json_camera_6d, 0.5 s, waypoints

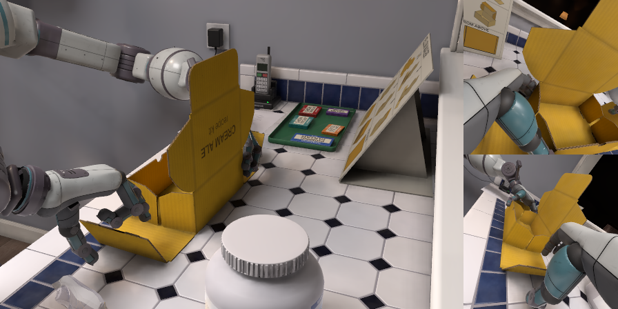R -183 125 746, 26 76 59, 71 -56 42, 56, tips 22 6 153, 22 110 155, 8 54 93. L -40 8 1018, -36 81 -46, -92 -23 32, 119, tips 22 22 146, 30 -136 149, 6 -136 150. Base. Camera 474, 0 -91 -41
{"right": {"position": [-0.183, 0.125, 0.746], "rotation": [-0.651, -0.310, 0.693, 0.713, -0.565, 0.417], "gripper": 0.056, "thumb": [0.022, 0.006, 0.153], "index": [0.022, 0.110, 0.155], "middle": [0.008, 0.054, 0.093]}, "left": {"position": [-0.040, 0.008, 1.018], "rotation": [-0.155, -0.534, -0.831, -0.920, -0.229, 0.319], "gripper": 0.119, "thumb": [0.022, 0.022, 0.146], "index": [0.030, -0.136, 0.149], "middle": [0.006, -0.136, 0.150]}, "base": [0.000, 0.000, 0.000]}

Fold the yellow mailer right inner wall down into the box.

{"right": {"position": [-0.183, 0.126, 0.746], "rotation": [-0.650, -0.307, 0.695, 0.712, -0.565, 0.416], "gripper": 0.035, "thumb": [0.023, 0.020, 0.140], "index": [0.023, 0.096, 0.140], "middle": [0.008, 0.054, 0.092]}, "left": {"position": [-0.040, 0.009, 1.019], "rotation": [-0.152, -0.534, -0.832, -0.920, -0.232, 0.317], "gripper": 0.119, "thumb": [0.021, 0.019, 0.147], "index": [0.029, -0.132, 0.150], "middle": [0.006, -0.133, 0.151]}, "base": [0.000, 0.000, 0.000]}
